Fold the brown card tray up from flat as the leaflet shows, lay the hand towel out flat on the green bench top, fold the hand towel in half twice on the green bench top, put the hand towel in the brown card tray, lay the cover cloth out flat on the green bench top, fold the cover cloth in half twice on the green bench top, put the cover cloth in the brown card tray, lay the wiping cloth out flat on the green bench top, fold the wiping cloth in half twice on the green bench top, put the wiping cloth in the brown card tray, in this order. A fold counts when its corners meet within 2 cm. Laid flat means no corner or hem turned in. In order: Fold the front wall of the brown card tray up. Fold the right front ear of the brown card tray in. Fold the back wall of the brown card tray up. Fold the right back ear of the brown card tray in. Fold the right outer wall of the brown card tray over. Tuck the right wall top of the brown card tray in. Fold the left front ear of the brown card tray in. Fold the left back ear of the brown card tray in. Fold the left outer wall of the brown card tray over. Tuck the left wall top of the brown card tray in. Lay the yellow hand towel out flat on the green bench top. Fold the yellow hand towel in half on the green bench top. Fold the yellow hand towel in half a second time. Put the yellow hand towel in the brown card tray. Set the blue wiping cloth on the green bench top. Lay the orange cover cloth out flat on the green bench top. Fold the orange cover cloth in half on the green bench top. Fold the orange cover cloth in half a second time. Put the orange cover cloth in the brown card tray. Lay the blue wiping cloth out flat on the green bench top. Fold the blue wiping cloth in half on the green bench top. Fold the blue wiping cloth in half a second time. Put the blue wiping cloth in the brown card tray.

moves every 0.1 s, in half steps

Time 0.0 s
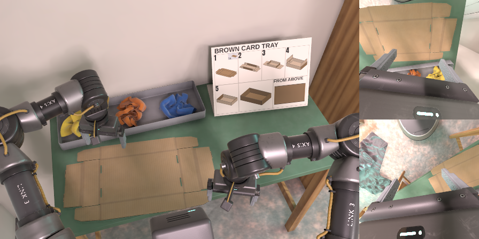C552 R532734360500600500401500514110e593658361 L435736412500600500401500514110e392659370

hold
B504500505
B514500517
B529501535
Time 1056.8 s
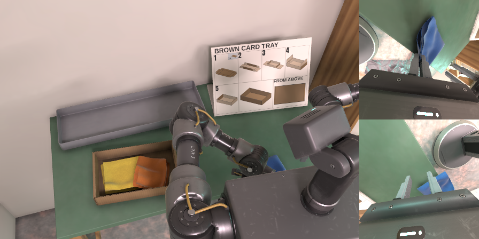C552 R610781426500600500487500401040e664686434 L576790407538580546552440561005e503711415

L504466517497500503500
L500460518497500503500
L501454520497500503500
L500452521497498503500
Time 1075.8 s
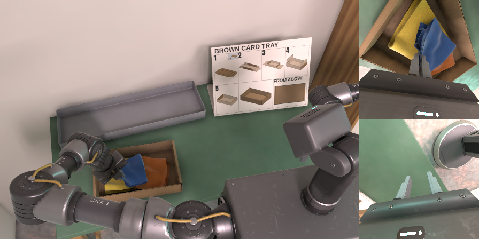C552 R610781426500600500487500401040e664686434 L441783406520596518571473565005e410687342

hold
hold
hold
L500502497501500498500
L498506496503498497500
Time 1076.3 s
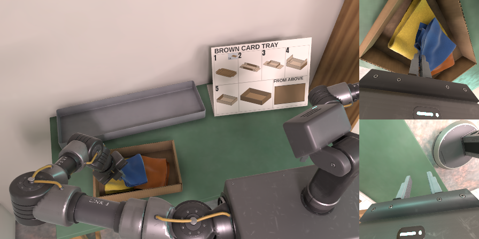C552 R610781426500600500487500401040e664686434 L441783406521596519571472564005e410687341

L497508492505496494500
L495510488507496492500
L493512486509496489500
L493514483511496491500
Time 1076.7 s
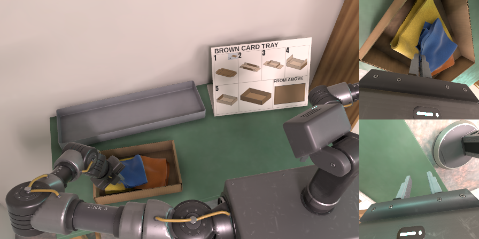C552 R610781426500600500487500401040e664686434 L440785404526594524568465565005e409689336

L495514485511496491500
L498510487509496492500
L498508490507498492500
L498506493505498494500
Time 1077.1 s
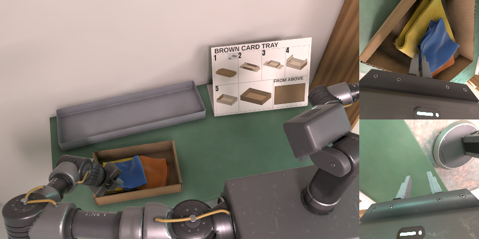C552 R610781426500600500487500401040e664686434 L439787402530591530564458564005e409691329

L497504495
hold
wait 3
L500500500500500500507
L503498503
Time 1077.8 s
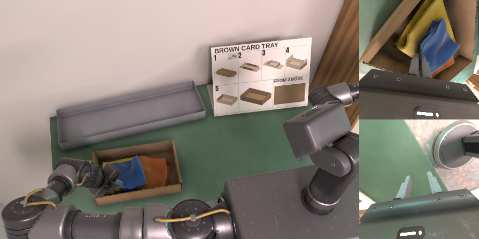C552 R610781426500600500487500401040e664686434 L439788401530590531563456564005e409691328

L505496504500500500515
L503494503
L498496499500500500504
L492496493
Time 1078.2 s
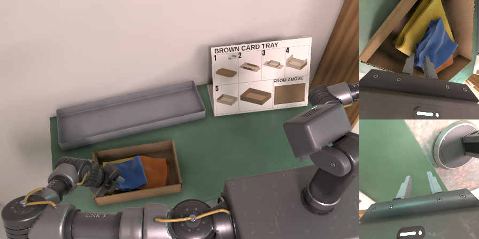C552 R610781426500600500487500401040e664686434 L439787401530590531563456564024e409691328

L489496488
L491498489
hold
hold
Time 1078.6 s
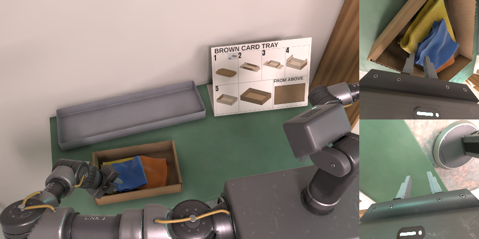C552 R610781426500600500487500401040e664686434 L438787400530590531563456564024e409691326

hold
hold
L500498500499502502504
L500498500497506503503
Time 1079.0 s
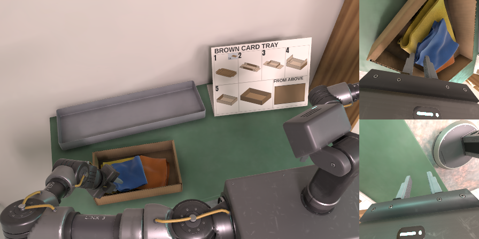C552 R610781426500600500487500401040e664686434 L438787400530590531564457564027e409691326

L500498500497508503500
L500498500496508505503
L499498502496508505500
L497498500495508506506
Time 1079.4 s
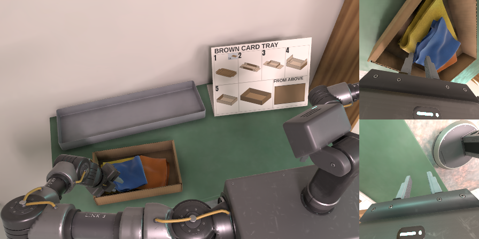C552 R610781426500600500487500401040e664686434 L438786400529592527568460561030e409690328

L498498499493510508500
L497498497492512509505
L495496496491514511500
L494492495491512511503
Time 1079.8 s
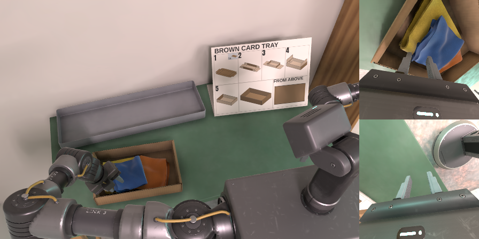C552 R610781426500600500487500401040e664686434 L437786399526595520575467557038e409689332

L495486496493508508500
L497482497498504506500
L498480499499502504500
L498480499497500503503
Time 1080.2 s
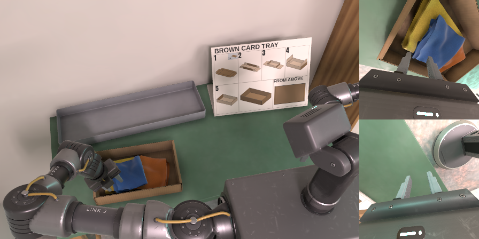C552 R610781426500600500487500401040e664686434 L436783399522596516579473555041e409688334

L500482500
L501482498499500502500
L501484498
L501488498499500502500
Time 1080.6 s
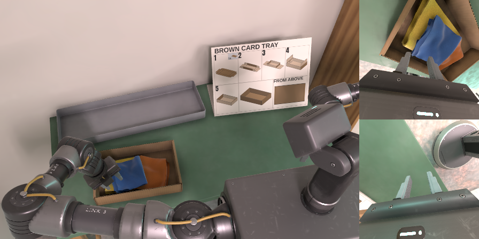C552 R610781426500600500487500401040e664686434 L436779399521597515579474555044e409687333

L501490498
L501492498500500500505
L500494500500500500500
L500498500
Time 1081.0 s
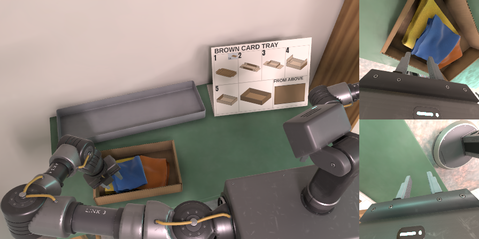C552 R610781426500600500487500401040e664686434 L436777398521597515579474555045e409687333

hold
L500500500500500500497
hold
hold
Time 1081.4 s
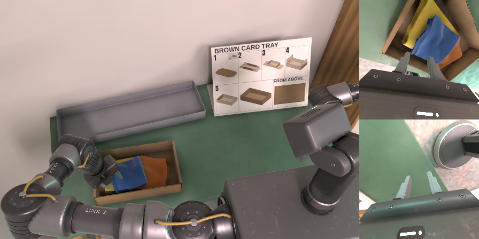C552 R610781426500600500487500401040e664686434 L436777398521597515579475555046e409687333

hold
hold
L503492497499500502500
L502484494497500503506
L504478490496500505500
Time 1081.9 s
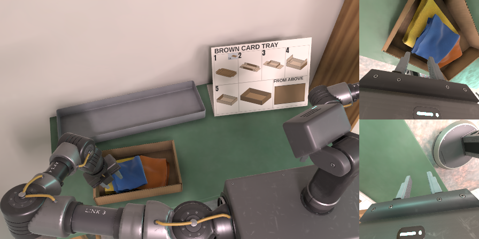C552 R610781426500600500487500401040e664686434 L436776398520597514579476556046e409686333

L505480485496500505510
L508486478496500507500
L512492471495500509500
L517496465493500508500
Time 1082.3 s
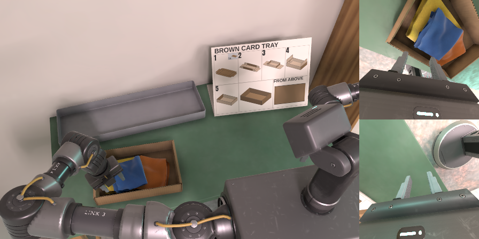C552 R610781426500600500487500401040e664686434 L438773393514598511581482557056e409685331

L522498463493500508504
L523500462493500508500
L520498465495500506500
L519498469496500505500
